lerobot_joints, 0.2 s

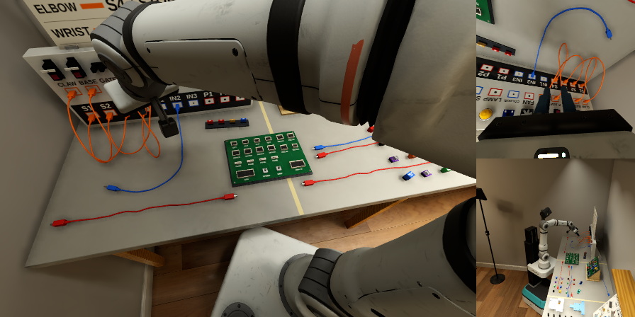R joints -74 -2 109 -14 38 22, 238 487 202, 31 52 -80, -86 51 -1, 21. Torso joints 278. Base. Head 21 56. Camera -10 175 498, 52 20 -83, 36 -93 0
{"j1.pos": -73.7, "j2.pos": -2.3, "j3.pos": 108.8, "j4.pos": -14.2, "j5.pos": 38.3, "j6.pos": 22.3, "grip.pos": 19, "t1.pos": 278.3, "forward.pos": 0.0, "left.pos": 0.0, "turn_left.pos": 0.0, "pan.pos": 20.9, "tilt.pos": 55.9}

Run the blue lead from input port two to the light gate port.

{"j1.pos": -75.7, "j2.pos": -3.6, "j3.pos": 107.8, "j4.pos": -4.8, "j5.pos": 40.9, "j6.pos": 8.1, "grip.pos": 19, "t1.pos": 278.3, "forward.pos": 0.1, "left.pos": 0.1, "turn_left.pos": 0.0, "pan.pos": 20.9, "tilt.pos": 55.9}
